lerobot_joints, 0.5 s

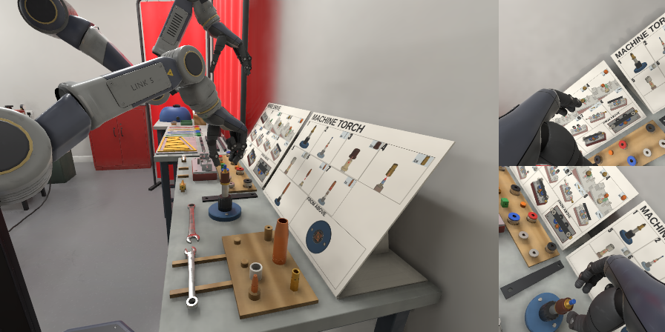R joints 27 36 -63 95 25 -73 14, 512 -37 155, 0 0 -100, 88 48 0, 35, tips 15 22 124, 23 71 125, 6 72 126, -10 40 66, -22 39 60. L joints 4 57 -3 95 4 -115 1, 559 206 381, 0 0 -100, -100 0 0, 96, tips 15 12 123, 21 -106 124, 4 -106 125, -13 -107 122, -28 -104 102. Torso joints 753. Base. Camera 432 -605 328, 23 92 -32, 97 -23 4
{"right_j1.pos": 27.5, "right_j2.pos": 36.0, "right_j3.pos": -63.4, "right_j4.pos": 95.3, "right_j5.pos": 24.6, "right_j6.pos": -73.5, "right_j7.pos": 14.5, "right_grip.pos": 37, "right_thumb_x.pos": 15.5, "right_thumb_y.pos": 21.6, "right_thumb_z.pos": 124.3, "right_index_x.pos": 23.4, "right_index_y.pos": 71.5, "right_index_z.pos": 125.0, "right_middle_x.pos": 6.2, "right_middle_y.pos": 72.1, "right_middle_z.pos": 125.6, "right_ring_x.pos": -9.9, "right_ring_y.pos": 39.9, "right_ring_z.pos": 65.9, "right_little_x.pos": -21.5, "right_little_y.pos": 38.8, "right_little_z.pos": 59.9, "left_j1.pos": 3.9, "left_j2.pos": 57.3, "left_j3.pos": -2.9, "left_j4.pos": 95.2, "left_j5.pos": 3.7, "left_j6.pos": -115.4, "left_j7.pos": 1.1, "left_grip.pos": 100, "left_thumb_x.pos": 15.0, "left_thumb_y.pos": 12.0, "left_thumb_z.pos": 123.1, "left_index_x.pos": 21.1, "left_index_y.pos": -105.7, "left_index_z.pos": 124.2, "left_middle_x.pos": 4.0, "left_middle_y.pos": -106.2, "left_middle_z.pos": 125.3, "left_ring_x.pos": -12.6, "left_ring_y.pos": -106.9, "left_ring_z.pos": 121.5, "left_little_x.pos": -28.2, "left_little_y.pos": -104.4, "left_little_z.pos": 102.2, "t1.pos": 753.5, "forward.pos": 0.0, "left.pos": 0.0, "turn_left.pos": 0.0}

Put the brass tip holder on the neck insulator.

{"right_j1.pos": 31.5, "right_j2.pos": 38.9, "right_j3.pos": -59.3, "right_j4.pos": 97.9, "right_j5.pos": 28.6, "right_j6.pos": -78.7, "right_j7.pos": 11.9, "right_grip.pos": 37, "right_thumb_x.pos": 15.6, "right_thumb_y.pos": 21.5, "right_thumb_z.pos": 124.3, "right_index_x.pos": 23.4, "right_index_y.pos": 71.5, "right_index_z.pos": 124.9, "right_middle_x.pos": 6.1, "right_middle_y.pos": 72.1, "right_middle_z.pos": 125.6, "right_ring_x.pos": -9.9, "right_ring_y.pos": 39.9, "right_ring_z.pos": 65.8, "right_little_x.pos": -21.3, "right_little_y.pos": 38.7, "right_little_z.pos": 60.0, "left_j1.pos": 3.9, "left_j2.pos": 57.3, "left_j3.pos": -2.9, "left_j4.pos": 95.2, "left_j5.pos": 3.7, "left_j6.pos": -115.4, "left_j7.pos": 1.2, "left_grip.pos": 100, "left_thumb_x.pos": 15.0, "left_thumb_y.pos": 12.0, "left_thumb_z.pos": 123.1, "left_index_x.pos": 21.1, "left_index_y.pos": -105.7, "left_index_z.pos": 124.2, "left_middle_x.pos": 4.0, "left_middle_y.pos": -106.2, "left_middle_z.pos": 125.3, "left_ring_x.pos": -12.6, "left_ring_y.pos": -106.9, "left_ring_z.pos": 121.5, "left_little_x.pos": -28.2, "left_little_y.pos": -104.4, "left_little_z.pos": 102.2, "t1.pos": 753.5, "forward.pos": -0.2, "left.pos": -0.1, "turn_left.pos": 0.0}
